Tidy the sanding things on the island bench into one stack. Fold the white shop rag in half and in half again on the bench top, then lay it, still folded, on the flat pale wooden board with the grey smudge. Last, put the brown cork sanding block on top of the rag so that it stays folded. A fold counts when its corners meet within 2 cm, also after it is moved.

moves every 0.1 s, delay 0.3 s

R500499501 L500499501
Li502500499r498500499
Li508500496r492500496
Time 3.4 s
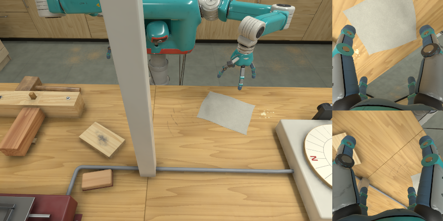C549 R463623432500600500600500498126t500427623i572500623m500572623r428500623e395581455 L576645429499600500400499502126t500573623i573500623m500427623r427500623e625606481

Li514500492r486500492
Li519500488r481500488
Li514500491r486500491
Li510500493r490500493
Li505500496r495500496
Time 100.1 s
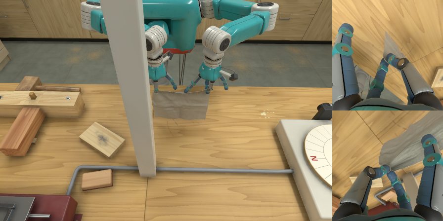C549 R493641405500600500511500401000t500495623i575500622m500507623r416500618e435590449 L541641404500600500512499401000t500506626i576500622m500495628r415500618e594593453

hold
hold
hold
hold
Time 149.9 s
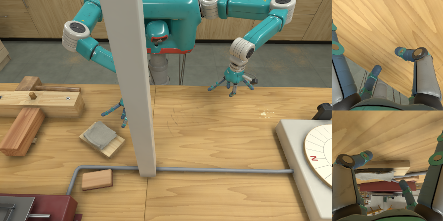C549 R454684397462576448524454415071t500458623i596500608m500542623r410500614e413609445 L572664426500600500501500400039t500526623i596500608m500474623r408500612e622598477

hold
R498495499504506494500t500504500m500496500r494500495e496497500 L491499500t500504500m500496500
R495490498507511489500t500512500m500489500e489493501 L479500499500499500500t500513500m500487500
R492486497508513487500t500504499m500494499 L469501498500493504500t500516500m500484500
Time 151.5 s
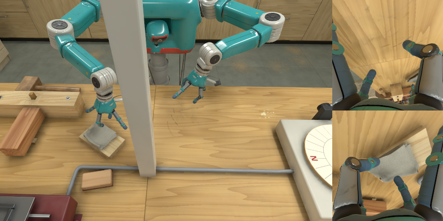C549 R438674390486599490460485410042t500472623i593500611m500527622r407500612e397609449 L524668423466594490558513420071t500543623i596500608m500458623r408500612e607608459

R484509493 L457517492500480513500
R490513495 L459517491500480512500
R494515497 L460516492500479512500
R497515498 L465514493500479513500e476551502
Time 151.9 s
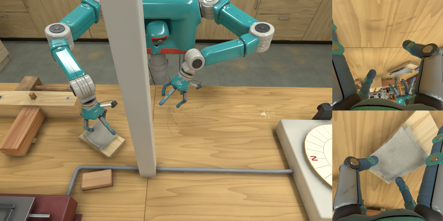C549 R431676387499600499446499416048t500470623i593500611m500531623r408500613e394613450 L506672420456587480574523437071t500543623i596500608m500458623r408500612e597616453

R500512500 L472511495499480512500e478557509
R501509501 L480508496499484509500e481550512
R500506501 L486505497499489506500e484539513
L493503499500494503500e491524509
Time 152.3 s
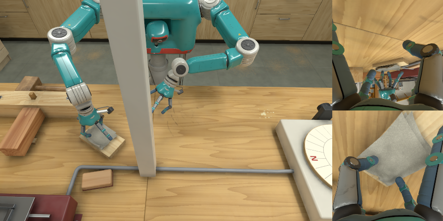C549 R426683385500600500446500416048t500470623i593500611m500531623r404500609e395617449 L487680416448578465584540464071t500543623i596500608m500458623r408500612e585633450

L498500500
hold
Rt500499500 L500498501
hold
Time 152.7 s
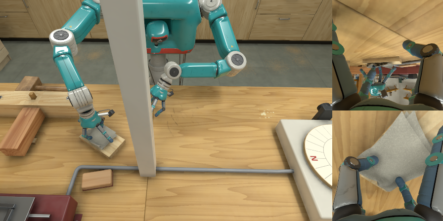C549 R426686385500600500446500416048t500470623i593500611m500531623r404500609e396619449 L480683414448573455585548479071t500543623i596500608m500458623r408500612e579650455

hold
R500499500
R500500500
R500500501
hold
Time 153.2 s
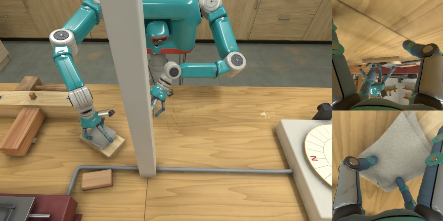C549 R427686385500600500446500416049t500469623i593500611m500531623r404500609e396619449 L480683414448573455585548480071t500543623i596500608m500458623r408500612e579650455

R500500501
hold
hold
Rt500500501
R498500502
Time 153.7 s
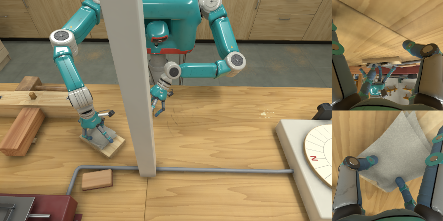C549 R426687385500600500446500416049t500469623i593500611m500531623r404500609e396619449 L480683414448573455585548480071t500543623i596500608m500458623r408500612e579650455

R495500503
R491500504
R489500504
R491500504
R492500503
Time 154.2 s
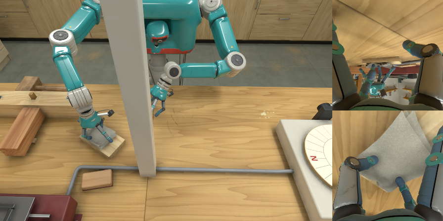C549 R425687385500600500446500416048t500469623i593500611m500531623r404500609e395619450 L480683414448573455585548479071t500543623i596500608m500458623r408500612e579650455

R494500502
R497500502
hold
hold
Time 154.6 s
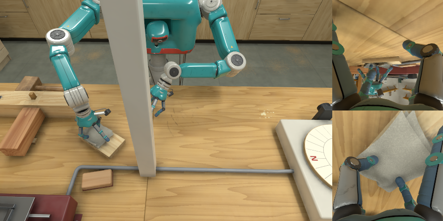C549 R422687386500600500446500416048t500469624i593500611m500531623r404500609e392619451 L480683414448573455585548479071t500543623i596500608m500458623r408500612e579650455

hold
R500500501500499500500t500499499
R502500500500497500500
R505500500500493500500
R508499499500490500500
R510499499500488500500m500498500
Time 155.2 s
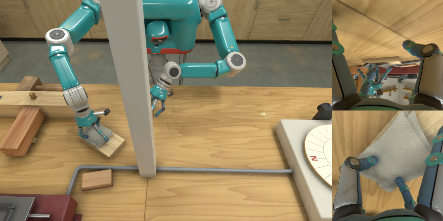C549 R422687386500600500446500416048t500470623i593500611m500531623r404500609e391619451 L480683414448573455585548479071t500543623i596500608m500458623r408500612e579650455

R510499499500488500500t500503499i502500498m500493498r501500501
R510499499500488500500t500507498i499500501m500488496r504500503
R509499499500488500500i496500503m500490497r507500505
R509499499499488500500t500504500i495500504m500495499
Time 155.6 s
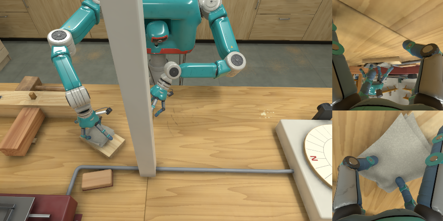C549 R425687386500600500457501410048t500469622i593500611m500531623r404500609e393620450 L480683414448573455585548480071t500543623i596500608m500458623r408500612e579650455

R509499499499488500500t500501501m500500501r505500504
R508499499500490500500i498500501m500502502r505500503
R506500499500493500500t500499501i501500499m500502502
R504500500500495500500i503500498m500502501r501500500
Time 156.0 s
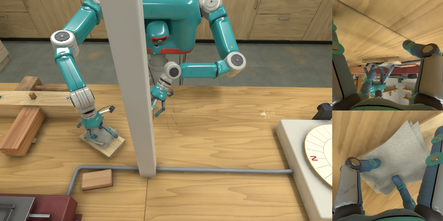C549 R428687385500600501472501404032t500475621i590500614m500521620r410500613e397620449 L480683414448573455585548480071t500543623i596500608m500458623r408500612e579650455

Rt500499501i506500496r496500498
Ri506500495m500502501r495500497
Rt500498501i505500496r495500497
Ri503500498r497500497
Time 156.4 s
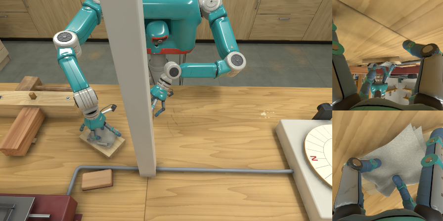C549 R431687384500600500486500401033t500476622i587500616m500522622r415500617e399621448 L480683414448573455585548479071t500543623i596500608m500458623r408500612e579650455

R501500501r497500497
R501500502500499500500i501500499r497500498
R502500503500498500500
R503500504500497500500
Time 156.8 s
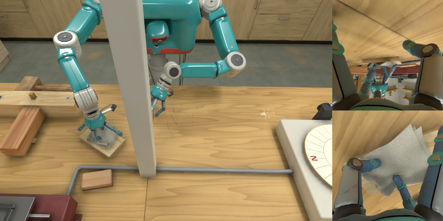C549 R431687384500600500486500401034t500476622i593500612m500523622r409500613e399621448 L480683414448573455585548479071t500543623i596500608m500458623r408500612e579650455

R504500504500497500500
R504500504500496500500
R503500504500497500500
R502500504500498500500
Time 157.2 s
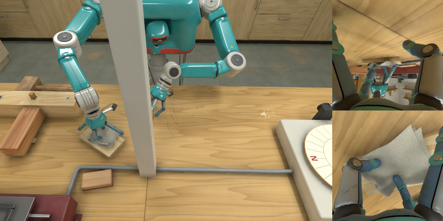C549 R432687385500600500489500401034t500476622i594500611m500523622r406500611e399621448 L480683414448573455585548480071t500543623i596500608m500458623r408500612e579650455

hold
R500500502500499500500
hold
hold
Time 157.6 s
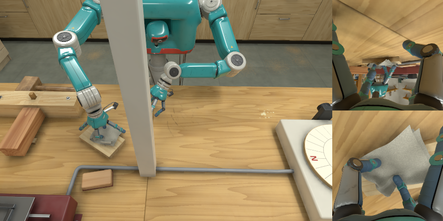C549 R434687386500600500494500400034t500476622i594500610m500523622r406500610e399620449 L480683414448573455585548479071t500543623i596500608m500458623r408500612e579650455

R500494501
R500488502
R501479504499500500500
R502474506496500500500m500501500
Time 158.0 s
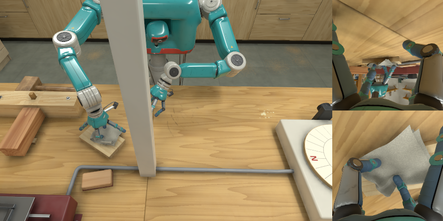C549 R434687386500600500495500400034t500476622i594500610m500523622r406500610e399620449 L480683414448573455585548480071t500543623i596500608m500458623r408500612e579650455

R504479509488499500500t500495501i502500498m500507501r498500498
R505489514480498500500
R505496517475497500500
R507500519471496500500
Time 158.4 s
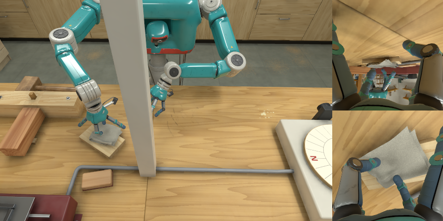C549 R434681387500600499495499400036t500474623i594500610m500524623r406500610e395617449 L480683414448573455585548480071t500543623i596500608m500458623r408500612e579650455

R509504520469496500500m500501500
R509508520469496499500
R507511517471496499500
R506514512477496500500e492524508
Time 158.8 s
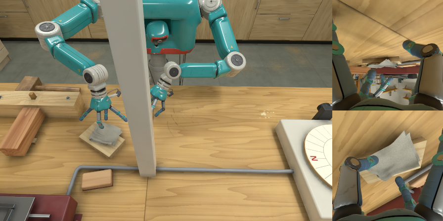C549 R437677392500593463499463407047t500470623i596500609m500530623r404500608e380614456 L480683414448573455585548479071t500543623i596500608m500458623r408500612e579650455

R504514507485498500500e497520505
R502512503493499500500
R501508502
hold
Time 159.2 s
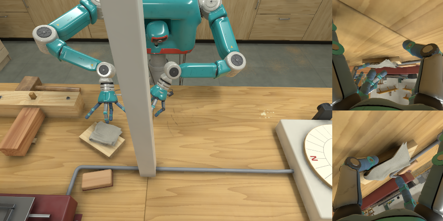C549 R440682399503571430504430429048t500470623i596500608m500531623r404500608e373622461 L480683414448573455585548479071t500543623i596500608m500458623r408500612e579650455

hold
hold
hold
hold
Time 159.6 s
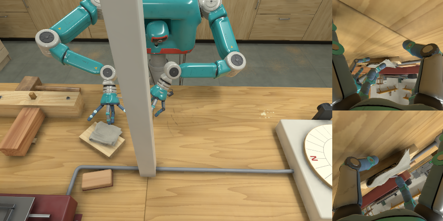C549 R440686399504567426504426433048t500470623i596500608m500531623r404500608e373626462 L480683414448573455585548479071t500543623i596500608m500458623r408500612e579650455

R499498500
hold
R500498500
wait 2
R499499496
R499500491
R499500488500500499500
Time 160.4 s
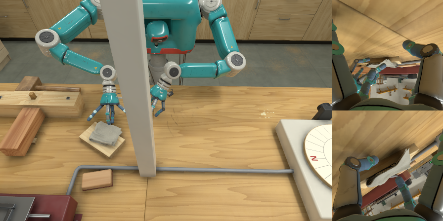C549 R440686399504567426504426433048t500470623i596500608m500531623r404500608e373626462 L480683414448573455585548480071t500543623i596500608m500458623r408500612e579650455

R500499487
R500498487
R501497488
R501493490
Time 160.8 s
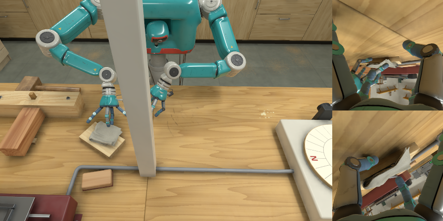C549 R440686395504567426504426433048t500470623i596500608m500531623r404500608e374626461 L480683414448573455585548480071t500543623i596500608m500458623r408500612e579650455

R501489493
R500486494e501489497
R499486495
R499489496
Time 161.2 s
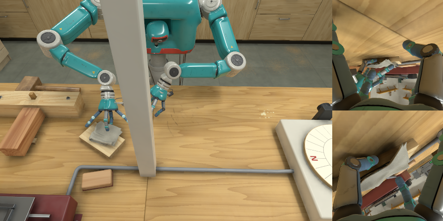C549 R440686390505567426504426433048t500470623i596500608m500531623r404500608e376626460 L480683414448573455585548480071t500543623i596500608m500458623r408500612e579650455

R499492497
R500495498
R500497500
hold
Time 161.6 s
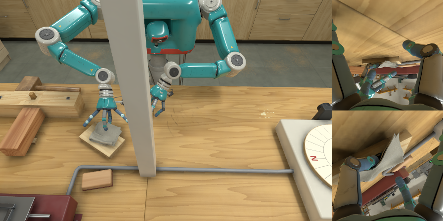C549 R440681388505567426504426433048t500470623i596500608m500531623r404500608e376622459 L480683414448573455585548480071t500543623i596500608m500458623r408500612e579650455

hold
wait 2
R500496497500499500500
R500492494
R500488493
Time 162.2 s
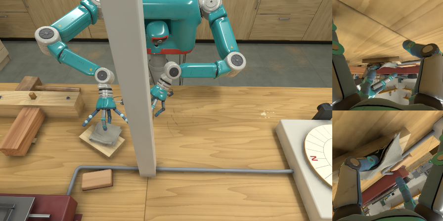C549 R440680387505567426504426433048t500470623i596500608m500531623r404500608e376621459 L480683414448573455585548480071t500543623i596500608m500458623r408500612e579650455

R500487494
R500488495500500501500
R500490496
hold
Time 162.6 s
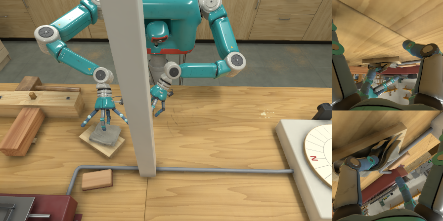C549 R440677384505567426504426433048t500470623i596500608m500531623r404500608e376620458 L480683414448573455585548480071t500543623i596500608m500458623r408500612e579650455

hold
hold
hold
hold
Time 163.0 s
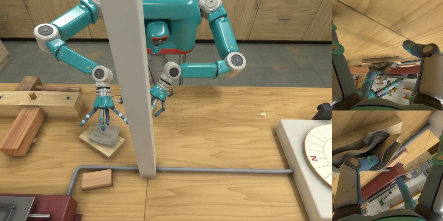C549 R440674383505567426505426433048t500470623i596500608m500531623r404500608e377618458 L480683414448573455585548480071t500543623i596500608m500458623r408500612e579650455

R500499502
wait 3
R501502501501503500500t500502499m500497499
R502505502503507500500t500507498i498500502m500490497r502500502
R504507503505510499500t500502499i501500500m500497499r500500501
R504508503506512499500t500506499i498500502m500492498r502500502e517503491
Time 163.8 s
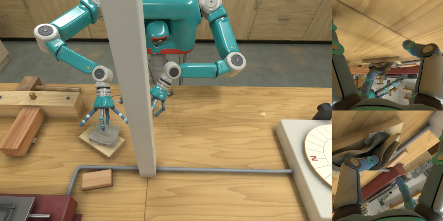C549 R440674383505567426505426433048t500470623i596500608m500531623r404500608e377618458 L480683414448573455585548480071t500543623i596500608m500458623r408500612e579650455

R504510502509515499500t500500501i500500499m500501501r500500499e522502489
R504509500510517499500t500502499i499500500m500496499r500500499
R503506499509514499500t500498501i502500498m500503502
R501504500506510499500t500499501i502500498r497500497
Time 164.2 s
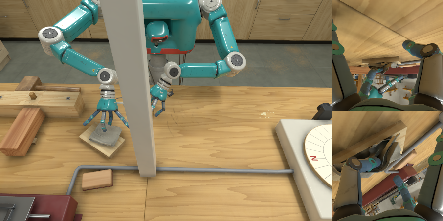C549 R441679384494573432493432427035t500475622i595500610m500523622r405500610e382620455 L480683414448573455585548480071t500543623i596500608m500458623r408500612e579650455

R500501501503505499500i502500498
R500499501m500501500r497500497
Ri502500498
Ri505500496
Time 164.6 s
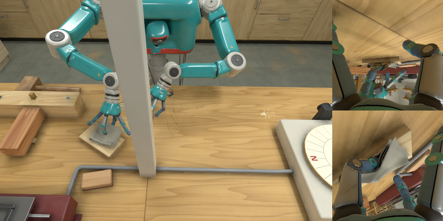C549 R442682384484581443477441423038t500474623i593500612m500525623r407500612e390621452 L480683414448573455585548480071t500543623i596500608m500458623r408500612e579650455

R500499500500501500500
R500501498504506499500
R499504496509511497500
R498504496513516494500
R497504497514519492500
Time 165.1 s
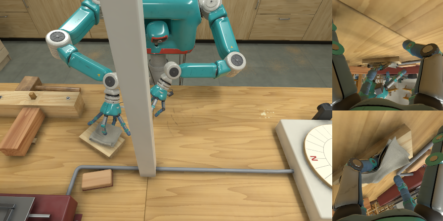C549 R441682383483581444477441423038t500474623i594500611m500525623r408500612e390621451 L480683414448573455585548480071t500543623i596500608m500458623r408500612e579650455

R497503499514521491500
R496503500514521491500
R495503500514521489500
R495502500512520488500
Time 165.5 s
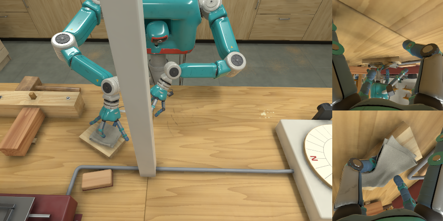C549 R441684382480590462455457421038t500474623i596500609m500526623r408500612e397623449 L480683414448573455585548480071t500543623i596500608m500458623r408500612e579650455

R496502501510516490500
R497501501507511493500
R499500501503506497500t500498500
hold
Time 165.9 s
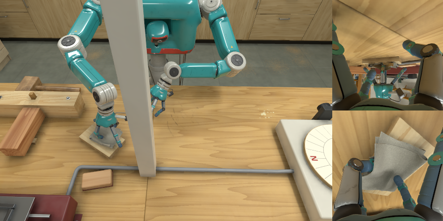C549 R439686382488598487428482433037t500475623i596500609m500526623r408500612e403625448 L480683414448573455585548480071t500543623i596500608m500458623r408500612e579650455

Rt500497501
R500499501500500500500
hold
hold
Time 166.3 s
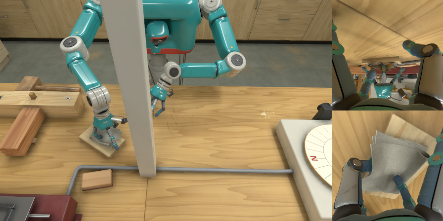C549 R438687383493600495420491441037t500475622i596500609m500526623r408500612e405626448 L480683414448573455585548479071t500543623i596500608m500458623r408500612e579650455

R499500500501500498500
R499501500503500496500
Rt500498501
R500500501501500499500
hold
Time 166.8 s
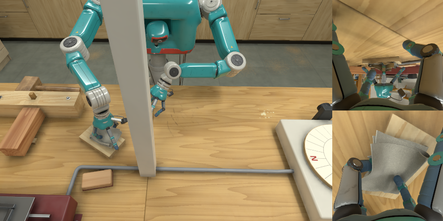C549 R438687383494600496420493441038t500474623i596500609m500526623r408500612e405626448 L480683414448573455585548479071t500543623i596500608m500458623r408500612e579650455

hold
R499499501t500495501m500503500
R499499501500502500500
R498500501500504500500t500492500m500505500
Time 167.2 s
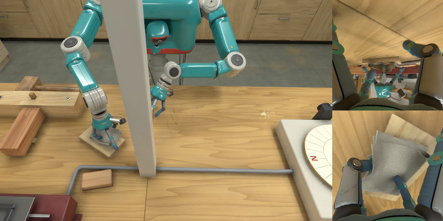C549 R438687382497600498419497441038t500474623i596500609m500525623r408500612e406626448 L480683414448573455585548480071t500543623i596500608m500458623r408500612e579650455

R497500501500505500500t500493500
R497499501500505500500t500491500m500505500
R497499500500505500500t500493500
R497499500500504500500t500492500m500505500
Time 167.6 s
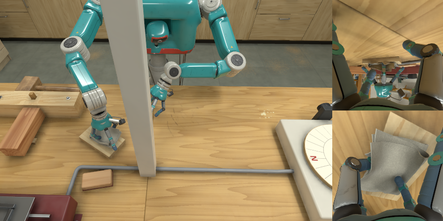C549 R437687383498600498417497444046t500470623i596500609m500529623r408500612e406626448 L480683414448573455585548479071t500543623i596500608m500458623r408500612e579650455

R497499500499504500500
R496499501499505500500t500494500m500505500
R496499501500505500500m500505500
R497500501500504500500m500503500
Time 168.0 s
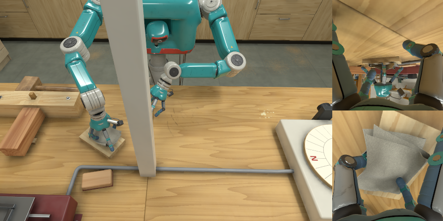C549 R436687382498600499414497449057t500462623i596500609m500533623r408500612e405626448 L480683414448573455585548480071t500543623i596500608m500458623r408500612e579650455

Rm500498500
Rt500506499i499500500m500490498r497500497
Rt500513498i497500503m500483496r499500500
Rt500516497i494500505m500481494r503500502
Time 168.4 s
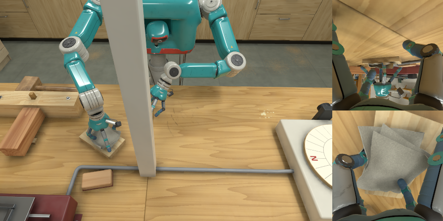C549 R435687382498600498411497455067t500457623i596500609m500537623r408500612e404627448 L480683414448573455585548479071t500543623i596500608m500458623r408500612e579650455

Rt500511498i494500505m500488497r504500503
Rt500505500i494500504m500496500r505500504
Rt500501502i496500503m500501503r506500504
Rt500499502m500502503r503500502
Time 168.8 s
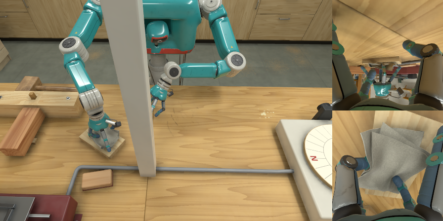C549 R435687382498600498411497455041t500468621i592500612m500523619r409500613e404627448 L480683414448573455585548480071t500543623i596500608m500458623r408500612e579650455

Rm500502502r500500499
Rt500499501i503500498r499500499
Ri504500497m500501501r498500499
Rt500501500i505500496m500499500r497500498
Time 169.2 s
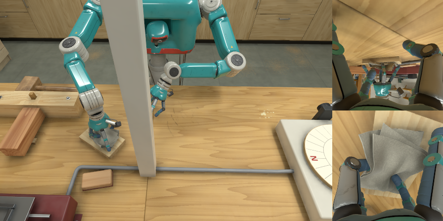C549 R435687382498600498411497455034t500473622i587500616m500520621r415500617e404627448 L480683414448573455585548479071t500543623i596500608m500458623r408500612e579650455

R501499501500499500500t500505499i502500498m500493498r500500499
R502499501500497500500t500506498i499500501m500492497r502500501
R503499501500495501500t500504499i497500502m500494498r506500504
R504499501500494501500t500501500m500499500r505500503
R505499501500493500500t500499501i500500499m500502501
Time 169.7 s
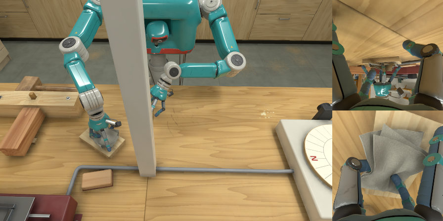C549 R435687382498600498411498454029t500476622i589500615m500517621r413500616e404627448 L480683414448573455585548480071t500543623i596500608m500458623r408500612e579650455

R505499501500492500500t500498501i501500499m500503502r499500499
R505499501500492500500t500497502i500500499m500503502r495500497
R504499501500493501500i501500499r494500496
R503499501500495501500i503500498m500502501r494500496
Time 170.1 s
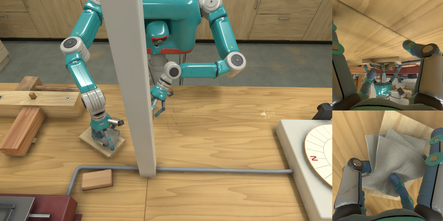C549 R437688382498600498416497446024t500478621i587500616m500515620r418500619e405627448 L480683414448573455585548480071t500543623i596500608m500458623r408500612e579650455

R502500501500497500500i504500497r495500496
Ri504500497m500501501r495500497
Ri504500498r496500497
Ri503500498r497500498
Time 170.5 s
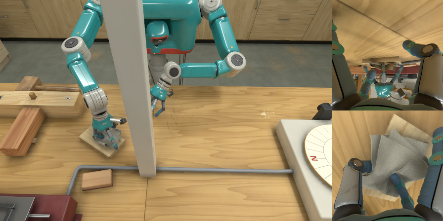C549 R438687382497600498421496439027t500477622i588500615m500517622r413500615e407627448 L480683414448573455585548479071t500543623i596500608m500458623r408500612e579650455

hold
Ri501500499
Rr499500499
Ri501500499
R498500499i501500499m500502501r499500499
R496500498i502500498m500505501r498500498
R493500497t500499501i502500498m500506501
R491500496m500506501
